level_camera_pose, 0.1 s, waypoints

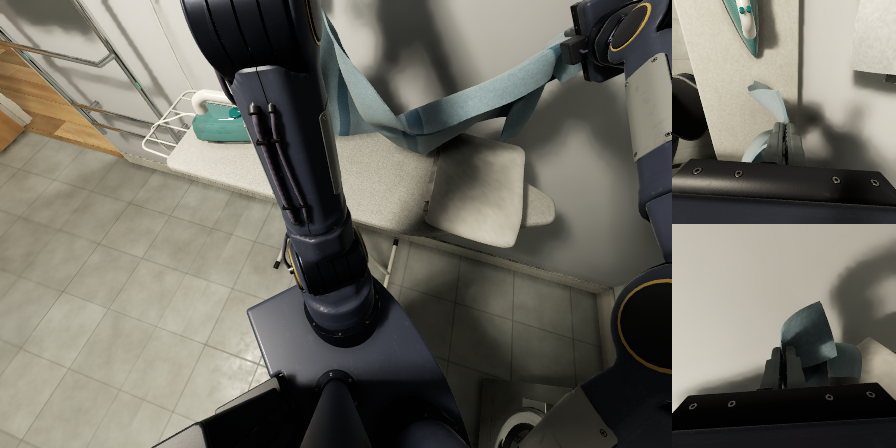R 405 274 491, 26 47 84, 52 67 -54, 5. L -45 272 606, 8 97 22, 40 -23 89, 3. Camera 1533, 0 90 44, 100 0 0
R601568373526547584552567446005 L489568401508597522540477589003

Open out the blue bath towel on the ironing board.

R616562371536537586541576450000 L489565405510595529532469589005
